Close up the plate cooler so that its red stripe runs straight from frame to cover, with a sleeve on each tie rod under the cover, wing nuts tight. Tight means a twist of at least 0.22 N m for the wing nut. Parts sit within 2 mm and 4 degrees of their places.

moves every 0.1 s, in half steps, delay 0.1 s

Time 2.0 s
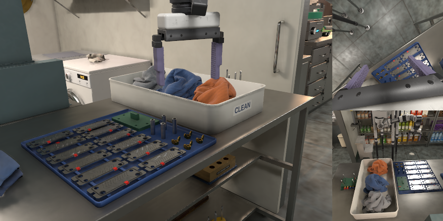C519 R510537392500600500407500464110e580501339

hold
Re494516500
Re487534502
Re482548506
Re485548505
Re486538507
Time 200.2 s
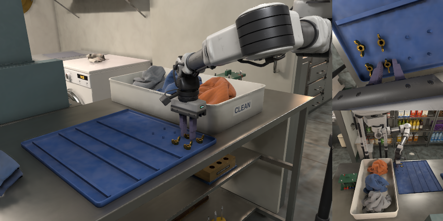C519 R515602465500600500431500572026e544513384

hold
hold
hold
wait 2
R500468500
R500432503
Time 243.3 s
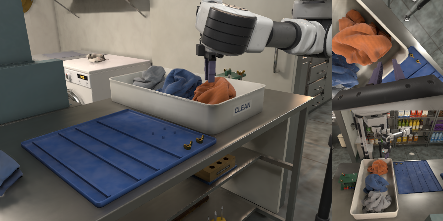C519 R534562486500600500519500402027e533513396

R447560399498476499500
R447564402500476500500
R449568403499476502500
R450570407499476502500e571546458
R455570417499478502500e561538466
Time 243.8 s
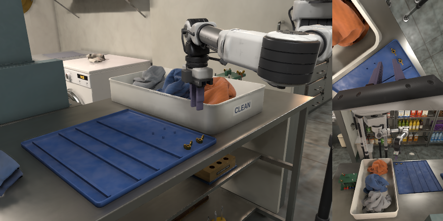C519 R521577460500600500540500408027e555525376

R467564440499482502500e542532478
R479552463499488502500
R490528484500494500500
hold
hold
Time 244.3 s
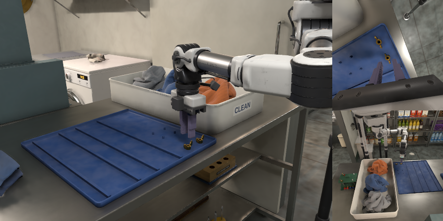C519 R514592446500600500552500414027e565532371

hold
hold
R500512503500474500500
R500526503500454500500
R500540503500462500500
R500544500
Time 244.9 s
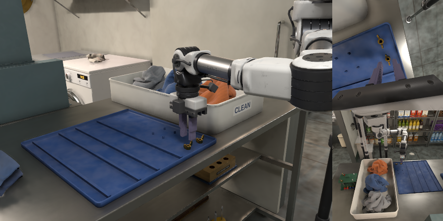C519 R514594446500600500565500424027e565534371

R500536500
R500522500500500500480
R500508500
hold
hold
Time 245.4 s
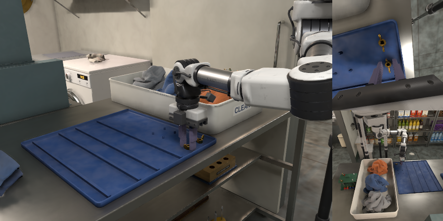C519 R514602446500600500570500429027e565538371

hold
hold
hold
hold
R500472503e498492499
R502440510500498500500e492480501
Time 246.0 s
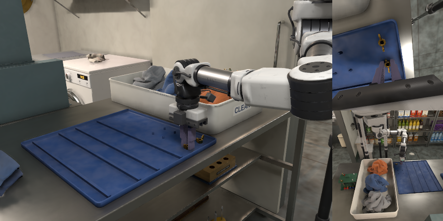C519 R514602446500600500570500429016e565538371

R511416533500486500500
R520408559500472500500
R527412582500460500500
R531420593500454500500
R533428600500452500500
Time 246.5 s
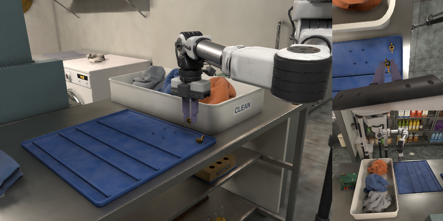C519 R517582457500600500581500442016e556530375

R533434602500452500500
R535440607501452498500
R535444609503452500500e419458591
R535450612503452500500
R537458614503450500500
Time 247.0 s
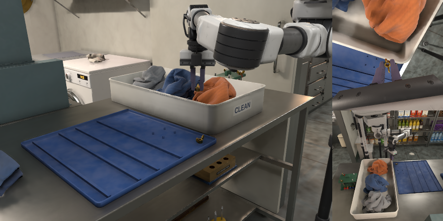C519 R526565484500600500598500481016e533518395

R537470616500450500500
R539482620500452500500
R539492620503452500500
R539498620503450500500
R539504620503450500500e480478631
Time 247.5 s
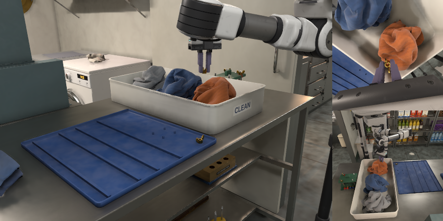C519 R535558514500600500597500524016e518505426

R540508622502452501500e487486631
R539512620502452501500
R537516619503452500500
R536522621503450500500
R536526621502450501500
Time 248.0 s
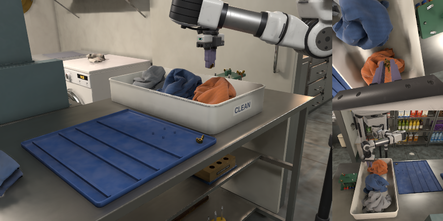C519 R545560546500600500578500563016e515501460

R536530618502452501500
R536532615503452500500
R534534614503452500500
R531534608502454501500
R525532585502464501500
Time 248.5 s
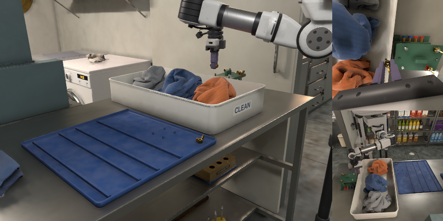C519 R554567576500600500543500590016e524503491

R516528556502474501500
R503518527
hold
hold
R498500499
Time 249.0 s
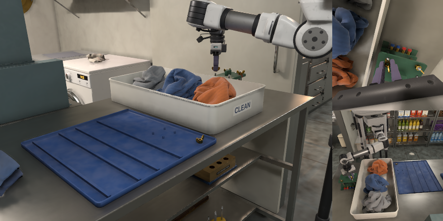C519 R558573589499600500525500597016e530506503

hold
R499504502
R499508502498498499500
R499514502
R500516500
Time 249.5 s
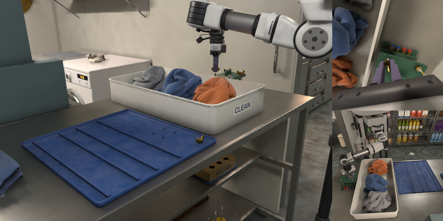C519 R558574590500600500524500597016e530506504

R500518500
R500516500
R500514500
R500508500
R500504500
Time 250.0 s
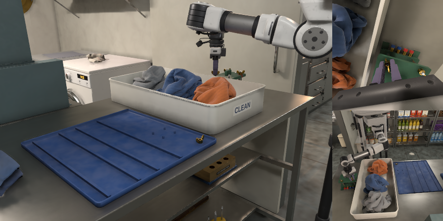C519 R558578589500600500524501597016e530508504

hold
hold
R500504500500548500500
R500504500500594500500
R500504500500616500500
R500504500500616500500
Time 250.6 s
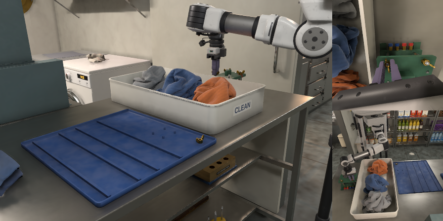C519 R558578590500600500562500579016e530509504

R500502500500618500500
R500502500500618500500
R500502500500618500500
R500502500499616502500
R500502500499616502500
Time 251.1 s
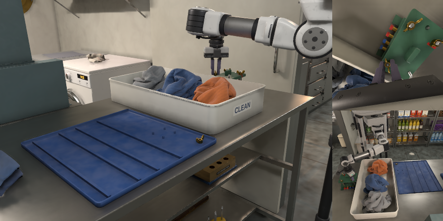C519 R558578590500600500599500486016e529512504

R500502500500610500530
R498502499500572500500
hold
hold
hold
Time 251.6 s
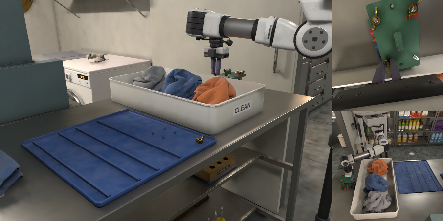C519 R558578589500600500572500431021e529513504

hold
R502500501
hold
R499498502
R492490506
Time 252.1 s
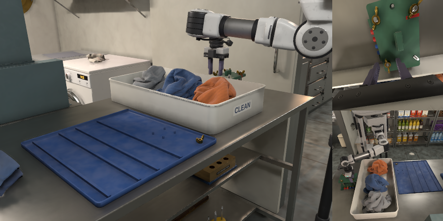C519 R558578590500600500572500431046e529514504

R485480511
R476484503
R467494493
R463500494
R468500507
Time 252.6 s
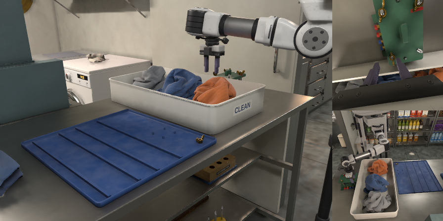C519 R552575590500600500572500431046e529512503

R479500521
R485500532
R501502538
R518502537
R532502530
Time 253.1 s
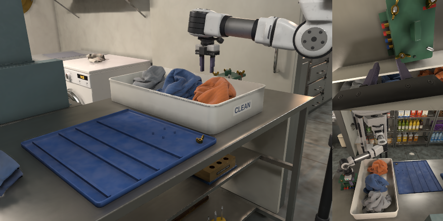C519 R549575596500600499572499431046e531513506

R538500520
R537500503
R532500488
R518500473
R509500465e478502473
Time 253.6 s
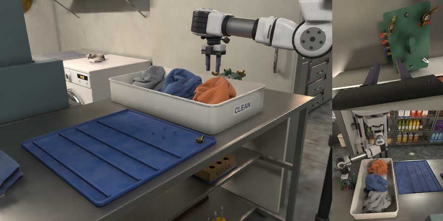C519 R557576597499600500572501431045e534513510

R493500462e475506471
R477502465498500499500
R464500474
R461500487
R466500505
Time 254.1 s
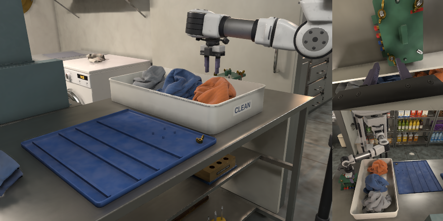C519 R553576590500600500572500431046e529514503

R473500519
R484500531
R500500537
R518502537
R529502533
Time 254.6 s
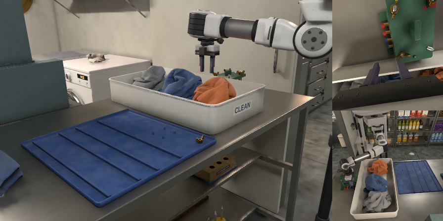C519 R549576595500600499572499431046e531514506

R537502521
R537500506
R532500488
R522500477
R510500467
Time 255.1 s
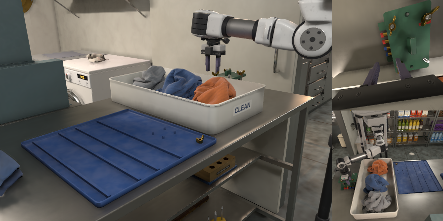C519 R556576598499600500572500431045e534514510

R496500462
R477500465
R467500471
R459500486
R462500501
